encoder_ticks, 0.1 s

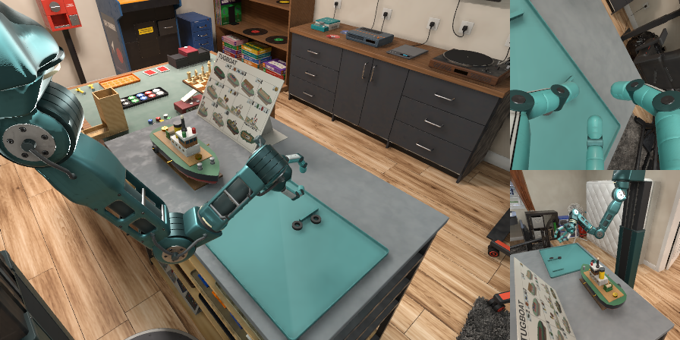R joints 27 20 116 49 -113 50, 563 -105 1025, 79 -3 -61, 25 -90 37, 40, tips 0 -28 152, 24 14 153, -24 14 152. Torso joints 706. Base. Camera 42 -527 1586, 52 58 -63, 75 -67 0
2355,2270,3364,2610,761,2621,40,0,-28,152,24,14,153,-24,14,152,706,0,0,2048

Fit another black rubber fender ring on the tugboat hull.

2339,2346,3223,2596,768,2881,40,0,-28,153,25,14,153,-25,14,152,706,0,0,2048
